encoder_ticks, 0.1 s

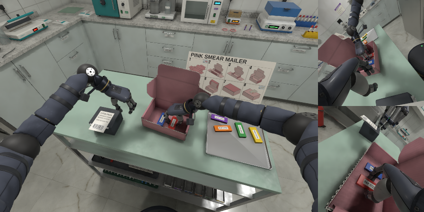R joints 65 33 -92 81 88 -37 -27, 558 -73 890, 0 0 -100, 39 92 0, 33, tips 15 22 124, 24 70 125, 6 70 125, -11 43 56, -22 42 51. L joints 49 33 -42 78 88 -86 -65, 552 158 999, -1 -5 -100, 7 100 -5, 30, tips 15 -24 124, 24 -69 125, 6 -69 125, -10 -40 66, -21 -39 59. Torso joints 807. Base. Head 0 49. Camera 128 0 1515, 66 0 -75, 0 -100 0
2790,2428,1005,2966,3047,1628,1744,33,15,22,124,24,70,125,6,70,125,-11,43,56,-22,42,51,2610,2423,1573,2941,3054,1072,1313,30,15,-24,124,24,-69,125,6,-69,125,-10,-40,66,-21,-39,59,807,0,0,2048,2049,2605

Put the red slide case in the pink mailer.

2790,2429,1005,2967,3047,1628,1744,40,15,18,124,24,74,125,6,74,125,-11,43,56,-21,41,51,2610,2423,1574,2941,3054,1072,1313,30,15,-24,125,24,-69,125,6,-69,125,-10,-40,66,-21,-39,59,807,0,0,2048,2050,2603
